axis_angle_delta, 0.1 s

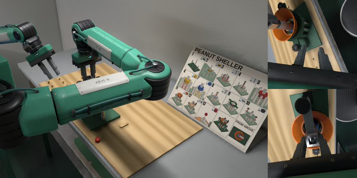R 489 -34 188, 0 0 -100, -99 14 0, 29. L 413 116 178, 16 -53 -83, -62 61 -50, 30. Camera -71 -777 723, 63 55 -54, 66 -75 1

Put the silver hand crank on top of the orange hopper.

right position: 0.0 0.1 -0.4; rotation: -0.97 -0.24 0.09 0.1; gripper: 0.0
left position: 0.0 0.0 0.0; rotation: 0.97 -0.23 -0.12 0.1
